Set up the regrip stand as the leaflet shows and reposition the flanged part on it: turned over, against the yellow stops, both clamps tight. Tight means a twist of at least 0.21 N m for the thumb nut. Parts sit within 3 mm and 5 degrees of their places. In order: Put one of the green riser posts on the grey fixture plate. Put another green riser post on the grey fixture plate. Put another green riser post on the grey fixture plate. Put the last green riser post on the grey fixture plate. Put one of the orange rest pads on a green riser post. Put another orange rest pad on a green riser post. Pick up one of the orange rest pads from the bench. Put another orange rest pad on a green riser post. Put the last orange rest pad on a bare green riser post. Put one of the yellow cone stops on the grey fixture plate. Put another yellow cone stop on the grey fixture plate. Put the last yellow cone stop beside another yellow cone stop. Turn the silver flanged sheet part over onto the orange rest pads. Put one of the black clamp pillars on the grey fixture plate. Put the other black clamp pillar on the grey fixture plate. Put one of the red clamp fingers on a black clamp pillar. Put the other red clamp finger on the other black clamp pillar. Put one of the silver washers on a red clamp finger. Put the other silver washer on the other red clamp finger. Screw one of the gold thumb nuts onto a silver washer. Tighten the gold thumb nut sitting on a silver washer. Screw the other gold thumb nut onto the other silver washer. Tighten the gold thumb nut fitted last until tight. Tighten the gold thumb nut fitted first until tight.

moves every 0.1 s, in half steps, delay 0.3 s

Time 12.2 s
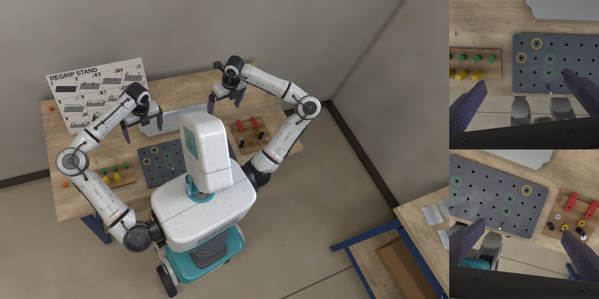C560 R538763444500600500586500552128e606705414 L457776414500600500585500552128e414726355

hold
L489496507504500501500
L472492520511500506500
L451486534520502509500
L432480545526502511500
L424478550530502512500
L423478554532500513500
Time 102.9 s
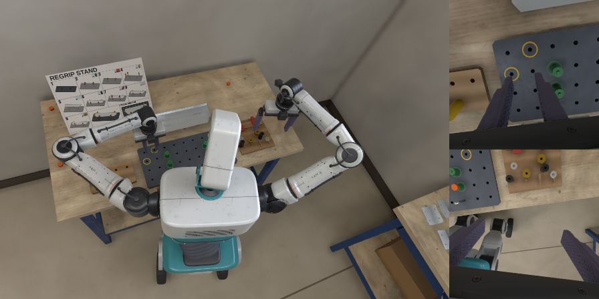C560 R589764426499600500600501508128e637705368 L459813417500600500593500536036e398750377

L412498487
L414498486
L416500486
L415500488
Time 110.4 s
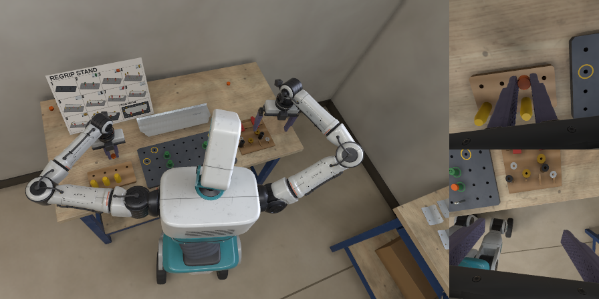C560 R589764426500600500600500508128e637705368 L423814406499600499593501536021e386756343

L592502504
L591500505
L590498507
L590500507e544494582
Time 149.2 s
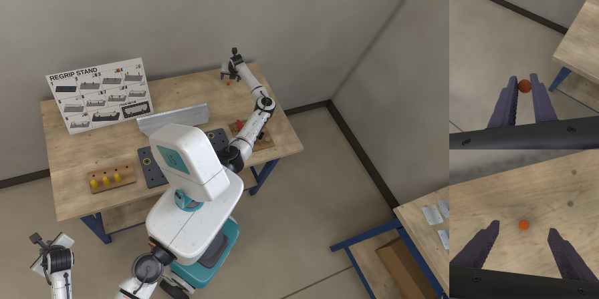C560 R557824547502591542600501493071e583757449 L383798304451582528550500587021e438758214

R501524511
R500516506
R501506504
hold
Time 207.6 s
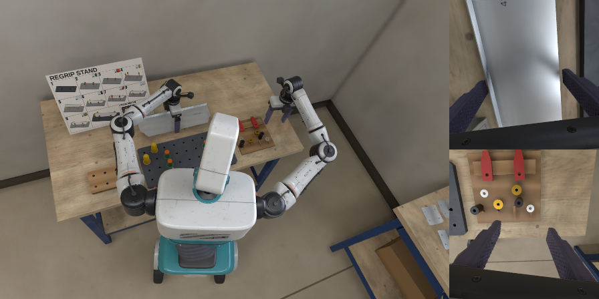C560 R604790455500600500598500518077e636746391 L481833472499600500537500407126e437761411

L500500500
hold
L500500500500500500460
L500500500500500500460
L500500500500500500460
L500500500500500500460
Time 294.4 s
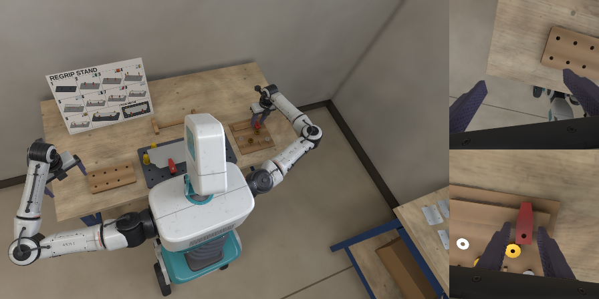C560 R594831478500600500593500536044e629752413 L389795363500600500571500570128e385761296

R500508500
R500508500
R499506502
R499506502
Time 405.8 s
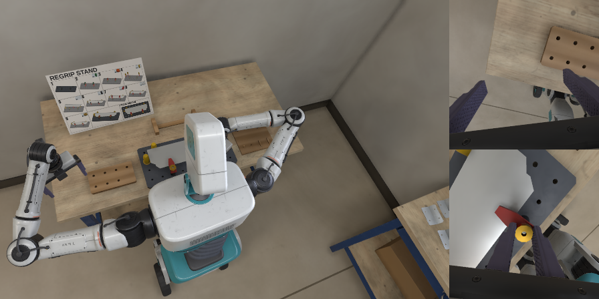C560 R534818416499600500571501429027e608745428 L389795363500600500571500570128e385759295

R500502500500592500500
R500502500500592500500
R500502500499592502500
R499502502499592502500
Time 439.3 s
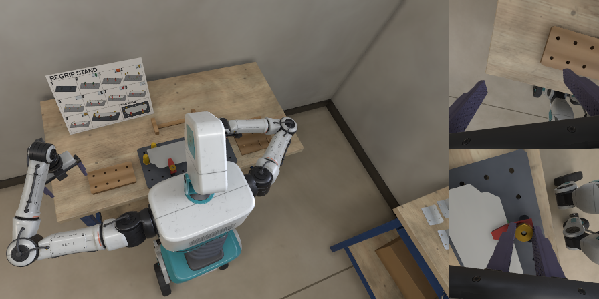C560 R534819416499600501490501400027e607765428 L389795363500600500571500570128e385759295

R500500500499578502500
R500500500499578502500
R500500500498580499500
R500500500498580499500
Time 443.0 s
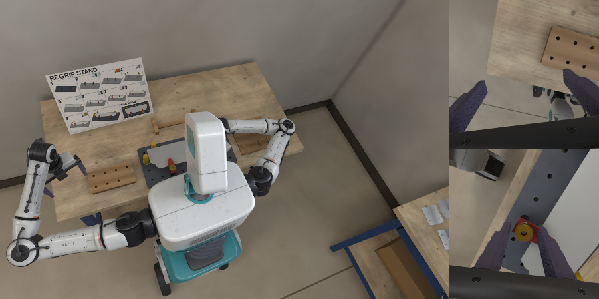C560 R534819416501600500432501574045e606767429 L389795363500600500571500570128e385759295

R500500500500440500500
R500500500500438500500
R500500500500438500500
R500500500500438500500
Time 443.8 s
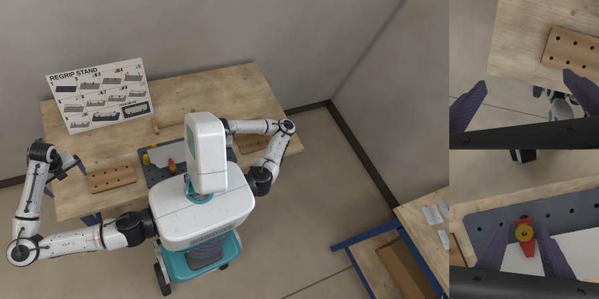C560 R534819416501600501400501493045e606768429 L389795363500600500571500570128e385759295

R500500500500438500500
R500500500500440500500
R499500502500440500500
R499500502500438500500
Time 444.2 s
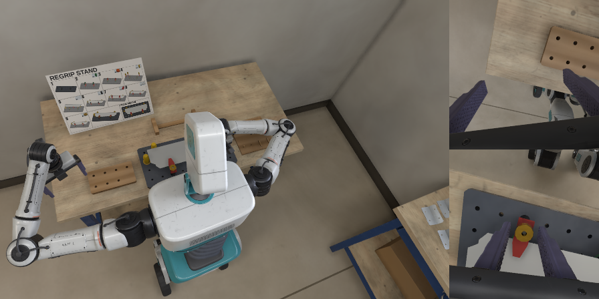C560 R534819416500600501411501454045e606768428 L389795363500600500571500570128e385759295

R500500500500438500500
R500500500500440500500
R500500500500440500500
R500500500500440500500
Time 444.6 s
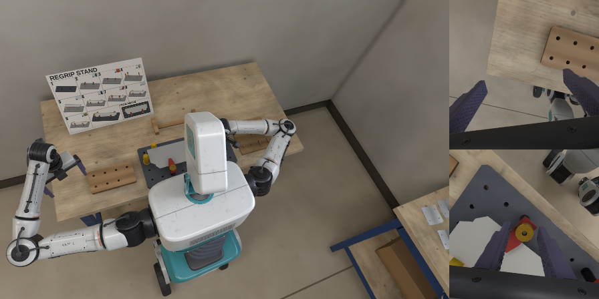C560 R534819417500600502446501416045e607768428 L389795363500600500571500570128e385759295

R500500500500438500500
R498500499500438500500
R498500499500440500500
R500500500500440500500
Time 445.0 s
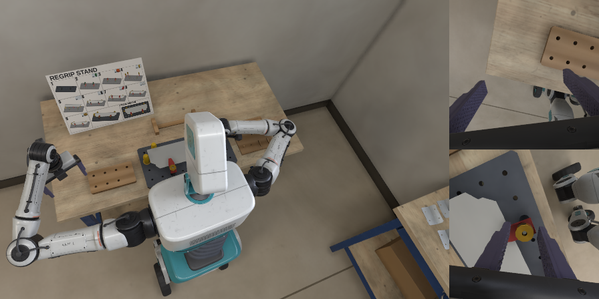C560 R534819417499600501483501401045e607768428 L389795363500600500571500570128e385759295

R500500500500438500500
R500500500500438500500
R501500498500448500500
R503500499500472500500
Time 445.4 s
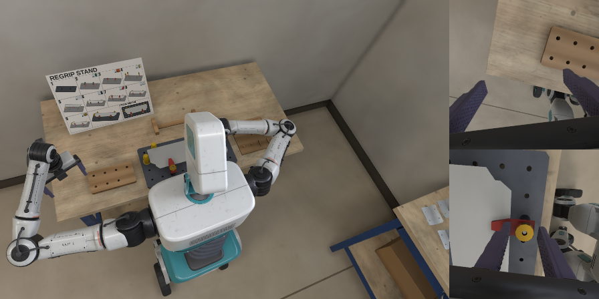C560 R534819416498600501535501406045e607768428 L389795363500600500571500570128e385759295

hold
hold
hold
hold
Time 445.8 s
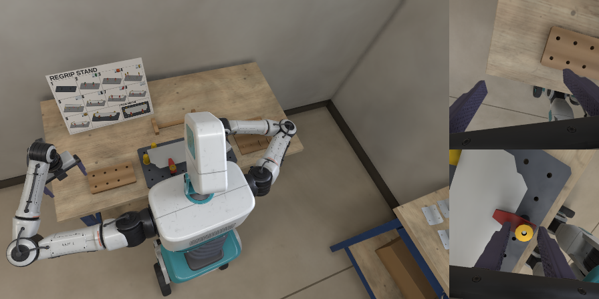C560 R534819416498600500566501425045e607768428 L389795363500600500571500570128e385759295

hold
hold
R498500499500500500495
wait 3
R500500500500500500495
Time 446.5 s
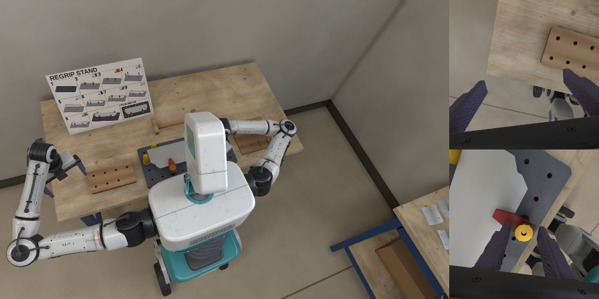C560 R534819416498600500566501425045e607768428 L389795363500600500571500570128e385759295

hold
R500500500500500500495
hold
R500500500500500500495
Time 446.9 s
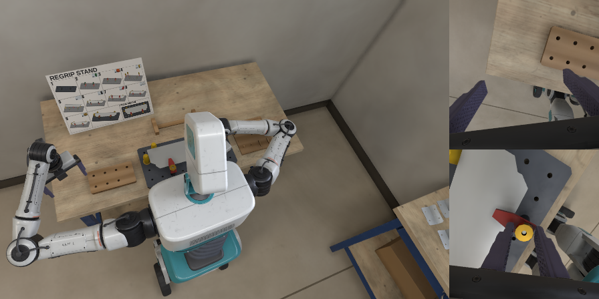C560 R534819416498600500566501425035e607768428 L389795363500600500571500570128e385759295

hold
R500500500500500500495
hold
hold
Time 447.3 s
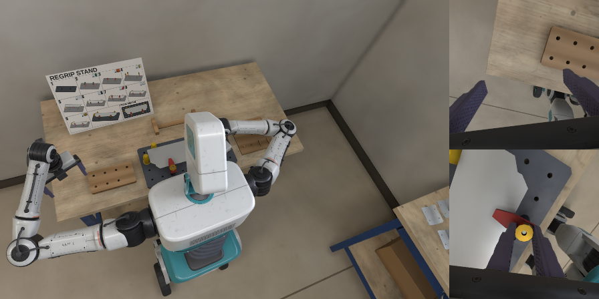C560 R534819416498600500566501425027e607768428 L389795363500600500571500570128e385759295

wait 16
R500500500500514500500
R500500500500544500500
R499500502500568500500
R499500502500578500500
R499500502500578500500
R500500500500578500500
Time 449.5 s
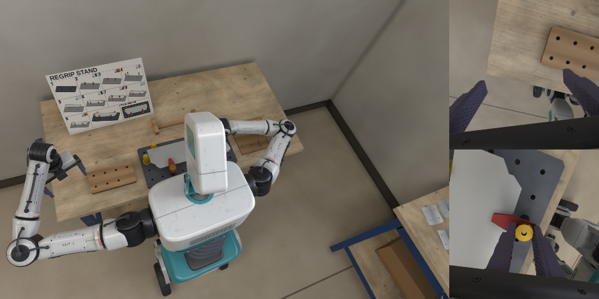C560 R534819416498600501548501412027e607768428 L389795363500600500571500570128e385759295

R500500500500580500500
R500500500500580500500
R502500501500578500500
R502500501500578500500
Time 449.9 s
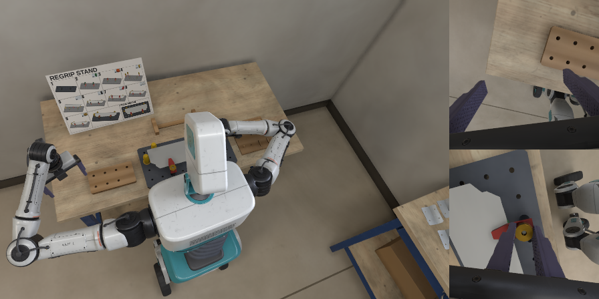C560 R534819416499600501490501400027e607769428 L389795363500600500571500570128e385759295

R500500500500580500500
R500500500500580500500
R500500500500578500500
R500500500500578500500
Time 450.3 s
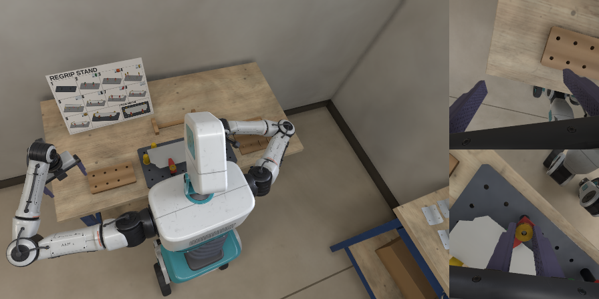C560 R534819417500600502436501423027e606770428 L389795363500600500571500570128e385759295

R500500500499580502500
R500500500499580502500
R500500500500578500500
R500500500500578500500
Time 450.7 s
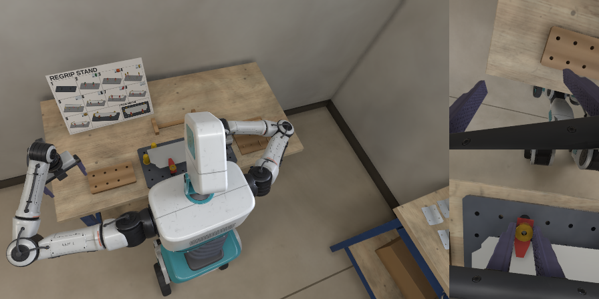C560 R534819417501600501404501473027e605770429 L389795363500600500571500570128e385759295

R500500500500580500500
R500500500500580500500
R500500500499578502500
R500500500499566502500
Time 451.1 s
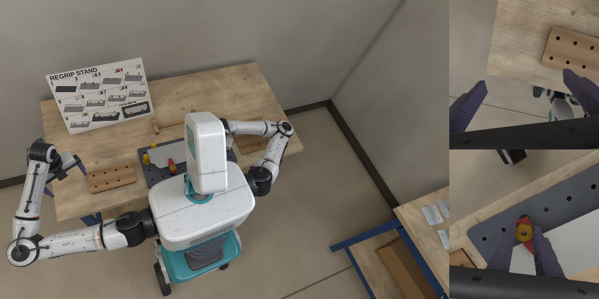C560 R534819417501600501405501532027e605771428 L389795363500600500571500570128e385759295

R500500500500536500500
hold
hold
R500500500500500500518
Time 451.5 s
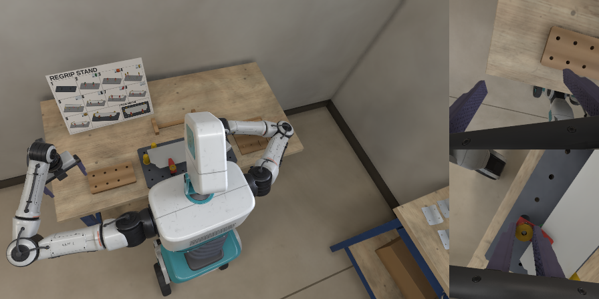C560 R534819416501600500433501575027e605772428 L389795363500600500571500570128e385759295

hold
hold
hold
hold
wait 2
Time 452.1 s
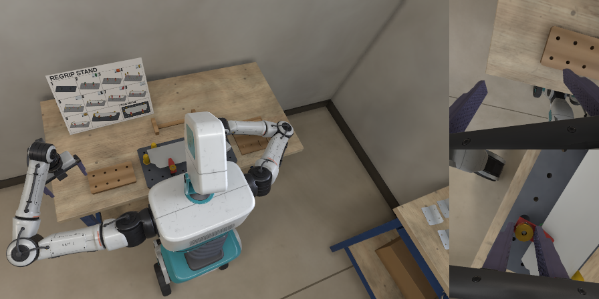C560 R534819416501600500434501576043e605772428 L389795363500600500571500570128e385759295

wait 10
R500500500500490500500
R500500500500466500500
R500500500500446500500
R500500500500440500500
R500500500500440500500
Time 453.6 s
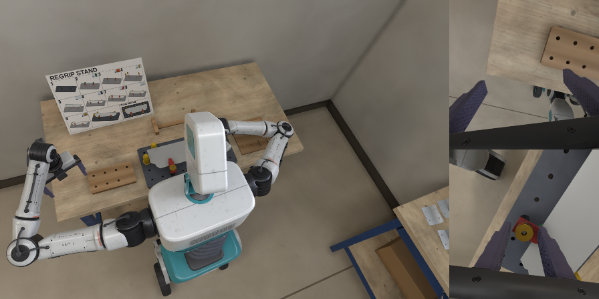C560 R534819416501600500432501574045e605772428 L389795363500600500571500570128e385759295

R500500500500440500500
R500500500500438500500
R500500500500438500500
R500500500500440500500
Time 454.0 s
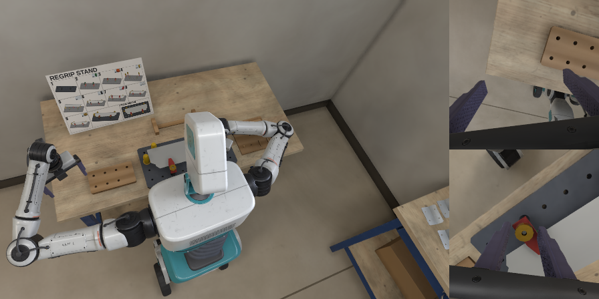C560 R534819416501600500406501533045e605772428 L389795363500600500571500570128e385759295

R500500500502440501500
R500500500502438501500
R500500500500438500500
R500500500500440500500
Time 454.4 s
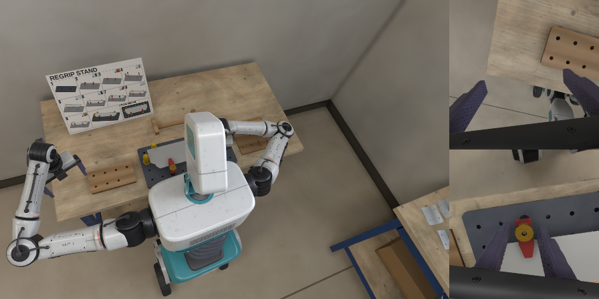C560 R534819416501600501401501488045e605772428 L389795363500600500571500570128e385759295

R500500500500440500500
R498500499500438500500
R498500499500438500500
R500500500500440500500
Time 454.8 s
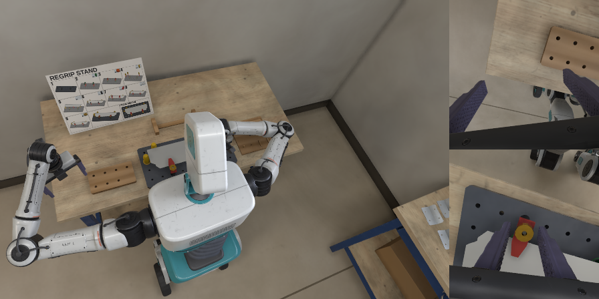C560 R534819417500600502417501444045e606771428 L389795363500600500571500570128e385759295

R502500501500440500500
R500500500500440500500
R500500500500438500500
R500500500500438500500
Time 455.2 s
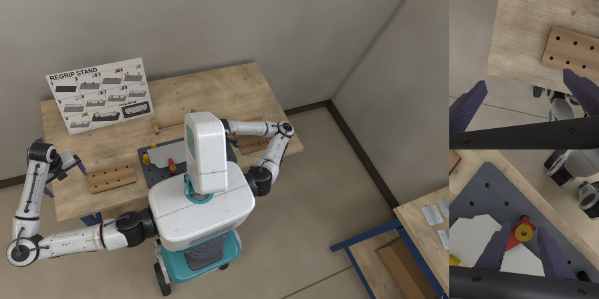C560 R534819416499600502451501413045e606771428 L389795363500600500571500570128e385759295

R500500500500440500500
R498500499500440500500
R498500499500438500500
R500500500500438500500
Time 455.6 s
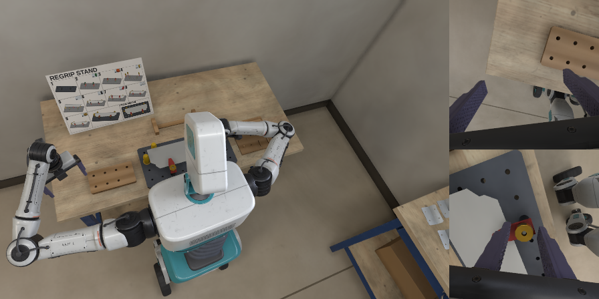C560 R534819416499600501495501400045e606771428 L389795363500600500571500570128e385759295

R502500501500440500500
R502500501500440500500
R500500500501448498500
R499500502501472498500
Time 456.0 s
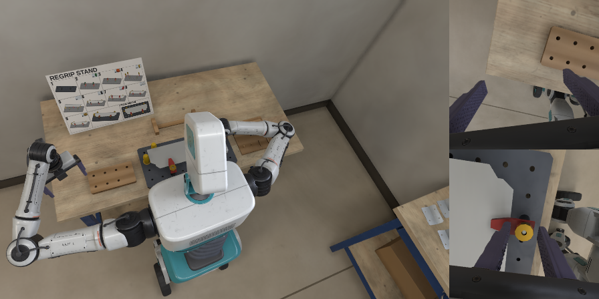C560 R534819416498600501541501409045e606771428 L389795363500600500571500570128e385759295

hold
R500500500
hold
hold
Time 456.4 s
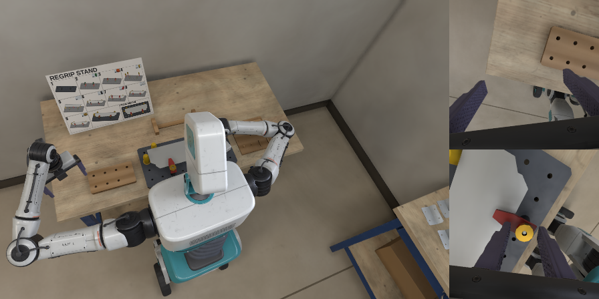C560 R534819416499600500566501425045e606771428 L389795363500600500571500570128e385759295

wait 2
R500500500499500502495
hold
R500500500500500500500
R500500500501500498495
hold
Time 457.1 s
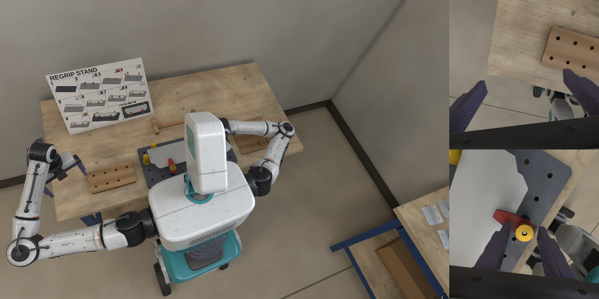C560 R534819416498600500566501424045e606771428 L389795363500600500571500570128e385759295

R500500500500500500495
hold
R500500500500500500495
hold
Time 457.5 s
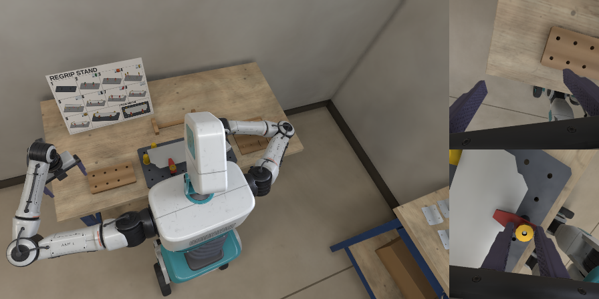C560 R534819416499600500566501425030e606771428 L389795363500600500571500570128e385759295

R500500500500500500495
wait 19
R500500500500512500500
R500500500500544500500
R500500500500568500500
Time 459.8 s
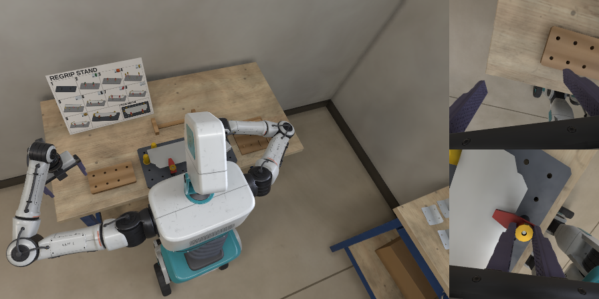C560 R534819416499600500566501425027e606771428 L389795363500600500571500570128e385759295

R500500500500578500500
R500500500500578500500
R500500500500578500500
R500500500500580500500
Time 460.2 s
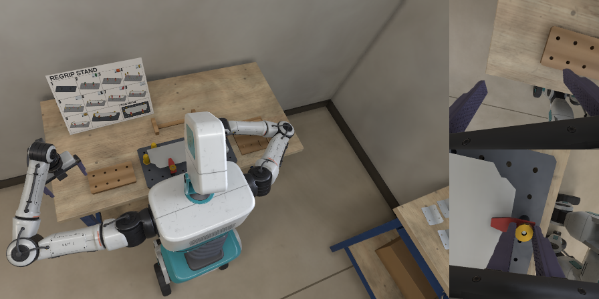C560 R534819416499600501535501406027e606771428 L389795363500600500571500570128e385759295

R500500500500580500500
R500500500500578500500
R500500500500578500500
R500500500500580500500
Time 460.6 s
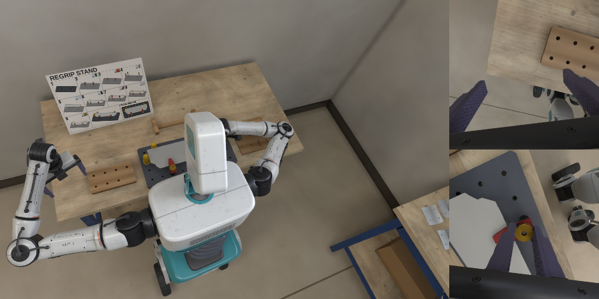C560 R534819416500600501475501403027e606772428 L389795363500600500571500570128e385759295

R500500500500580500500
R500500500500578500500
R500500500500578500500
R500500500500580500500
